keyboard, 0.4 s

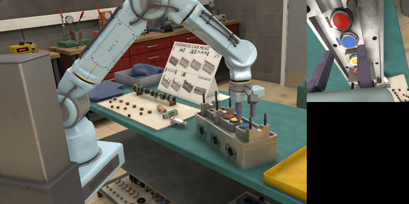R 245 391 956, 0 100 0, -94 0 -34, 40. Base. Camera 535, -3 32 95, 100 9 0

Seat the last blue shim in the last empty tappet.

> a13 r61 w17
